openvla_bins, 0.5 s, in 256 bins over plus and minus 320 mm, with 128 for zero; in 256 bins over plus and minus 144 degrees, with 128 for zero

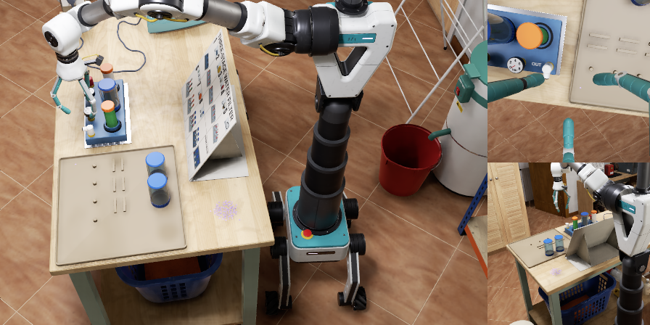R -489 -166 1835, -1 62 78, -21 76 -61, 72, tips 0 -43 200, 37 21 200, -37 21 199. Base. Camera 2414, 1 -62 -78

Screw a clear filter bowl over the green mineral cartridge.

129 135 123 128 121 119 106 128 128 128 128 128 128 128 128 128 128 128 128
